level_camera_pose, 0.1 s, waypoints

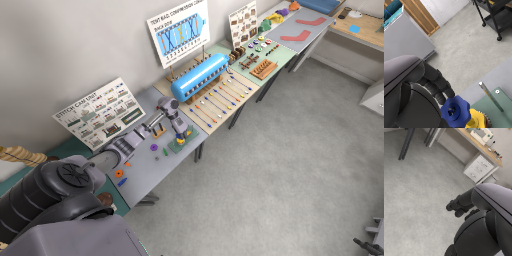R 509 587 -156, 0 100 0, 71 0 71, 96, tips 15 -12 123, 26 105 124, 5 106 125, -16 106 122, -40 102 103. L -75 798 377, 1 100 -1, -67 2 74, 42, tips 15 -15 124, 23 -74 126, 5 -72 125, -12 -43 56, -28 -40 50. Base. Head 45 62. Camera 916, 0 88 47, 100 0 0
R627647211500600500571500571096t500500500i500500500m500500500r500500500l500500500 L481700344501600499433502574042t500500500i500500500m500500500r500500500l500500500 B500500500 E500500

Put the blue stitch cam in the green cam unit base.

L481704344499600500432500573028t501488499i499508499m500505499l500501501 E501499
